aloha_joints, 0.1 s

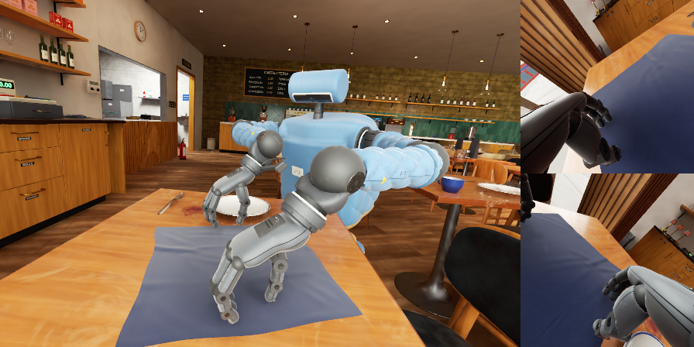R joints 110 -17 -94 54 57 -89 94, 663 126 31, 0 0 -100, 93 -36 0, 45, tips 17 16 123, 26 78 124, 6 78 125, -15 78 121. L joints 106 42 -88 52 101 -55 -20, 780 364 25, 0 0 -100, -90 44 0, 45, tips 17 -16 124, 26 -78 125, 6 -78 125, -15 -78 121. Torso joints 138. Camera 991 597 279, -66 -72 -21, -75 66 7
[1.852, 0.736, -1.532, 0.906, 1.755, -0.961, -0.356, 0.47, 0.017, -0.016, 0.124, 0.026, -0.078, 0.125, 0.006, -0.078, 0.125, -0.015, -0.078, 0.121, 1.918, -0.302, -1.639, 0.950, 0.997, -1.561, 1.638, 0.47, 0.017, 0.016, 0.123, 0.026, 0.078, 0.124, 0.006, 0.078, 0.125, -0.015, 0.078, 0.121, 0.138]

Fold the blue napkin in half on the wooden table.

[1.839, 0.737, -1.529, 0.907, 1.752, -0.950, -0.358, 0.47, 0.017, -0.016, 0.124, 0.026, -0.077, 0.125, 0.006, -0.078, 0.125, -0.016, -0.078, 0.121, 1.899, -0.301, -1.648, 0.950, 0.984, -1.551, 1.645, 0.47, 0.017, 0.016, 0.123, 0.026, 0.078, 0.124, 0.006, 0.078, 0.125, -0.015, 0.077, 0.121, 0.138]
